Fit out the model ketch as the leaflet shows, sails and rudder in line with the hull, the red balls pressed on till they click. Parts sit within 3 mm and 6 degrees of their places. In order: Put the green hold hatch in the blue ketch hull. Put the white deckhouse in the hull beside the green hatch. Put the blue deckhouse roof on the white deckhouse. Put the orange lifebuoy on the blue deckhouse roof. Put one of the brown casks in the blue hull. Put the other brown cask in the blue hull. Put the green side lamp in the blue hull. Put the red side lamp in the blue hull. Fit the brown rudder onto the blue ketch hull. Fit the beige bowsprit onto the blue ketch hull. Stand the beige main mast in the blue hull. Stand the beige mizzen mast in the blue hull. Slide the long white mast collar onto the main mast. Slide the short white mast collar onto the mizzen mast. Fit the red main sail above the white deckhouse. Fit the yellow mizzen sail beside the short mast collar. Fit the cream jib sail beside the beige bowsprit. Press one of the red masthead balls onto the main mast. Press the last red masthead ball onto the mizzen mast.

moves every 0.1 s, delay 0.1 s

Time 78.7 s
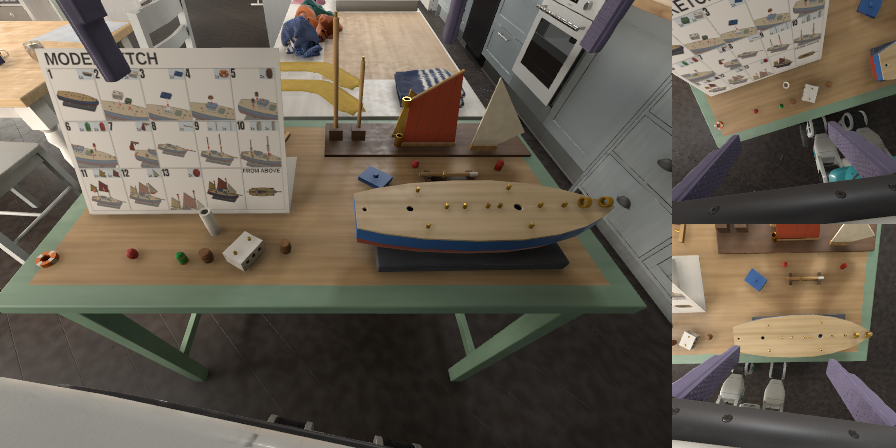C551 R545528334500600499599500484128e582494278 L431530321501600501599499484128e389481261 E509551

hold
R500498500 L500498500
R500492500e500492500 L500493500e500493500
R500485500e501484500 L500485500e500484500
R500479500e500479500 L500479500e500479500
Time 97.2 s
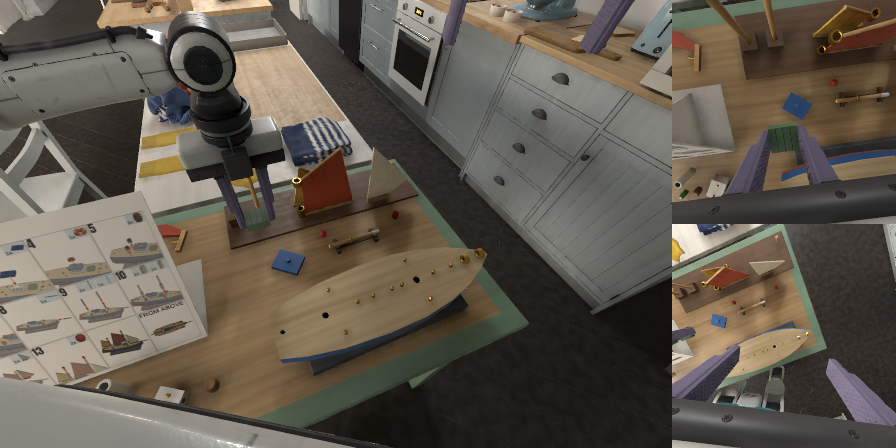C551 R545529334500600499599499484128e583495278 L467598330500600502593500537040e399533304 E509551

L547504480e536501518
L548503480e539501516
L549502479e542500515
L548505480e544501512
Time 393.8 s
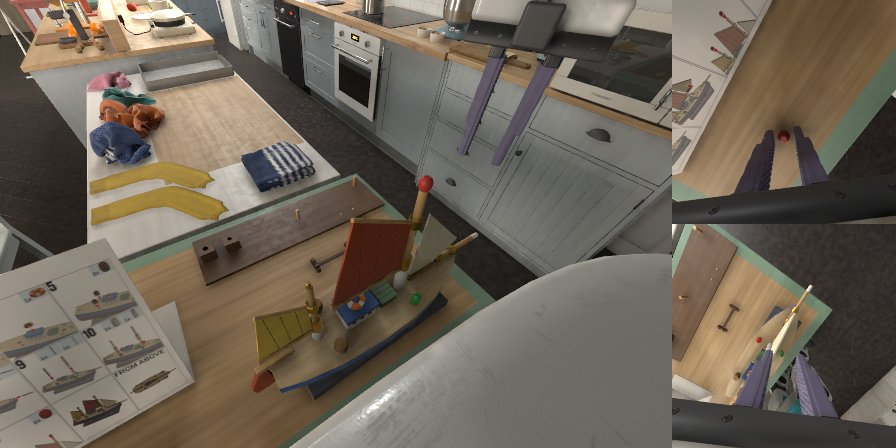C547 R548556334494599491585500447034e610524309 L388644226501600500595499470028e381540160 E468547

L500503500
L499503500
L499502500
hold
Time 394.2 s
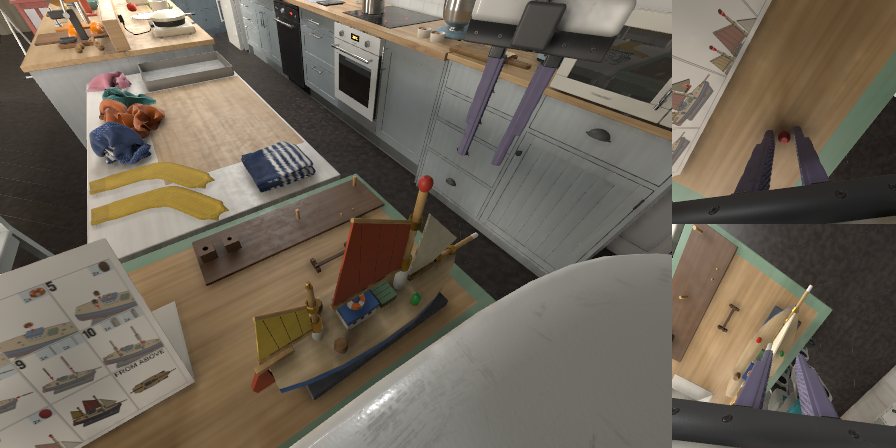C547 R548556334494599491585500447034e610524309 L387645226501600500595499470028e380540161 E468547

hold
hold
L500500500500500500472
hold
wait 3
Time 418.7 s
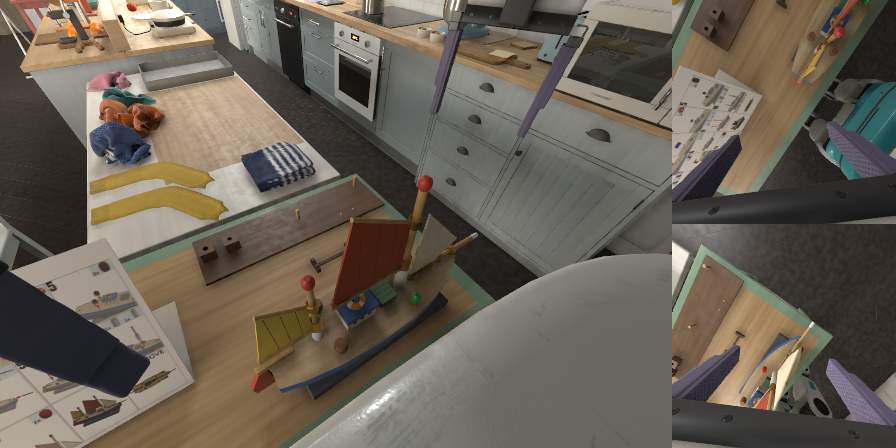C547 R555557361494599490585500447128e604518314 L447554270503600502595497470128e387501223 E468547

hold
hold
hold
hold
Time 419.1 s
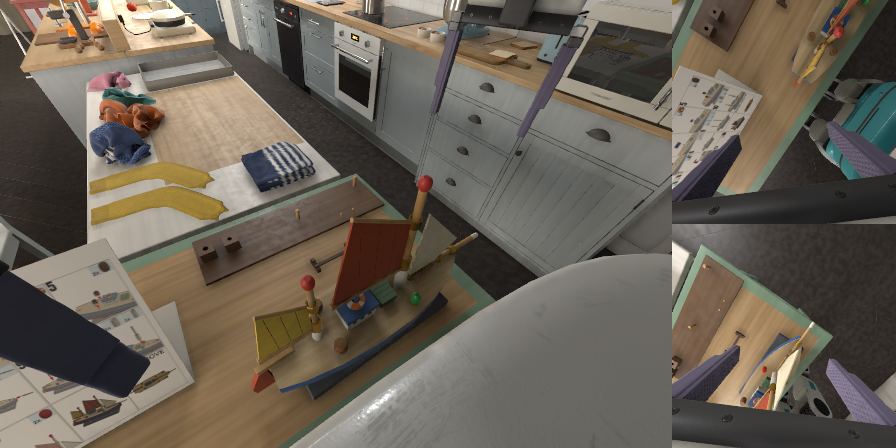C547 R555557361494599490585500447128e604518314 L447554270503600502595497470128e387501223 E468547

hold
hold
hold
hold
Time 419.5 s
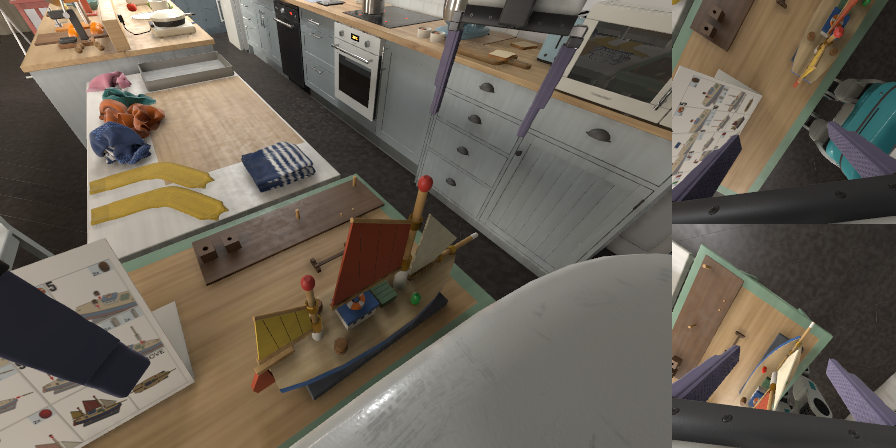C547 R555557361494599490585500447128e604518314 L447554270503600502595497470128e387501223 E468547

done
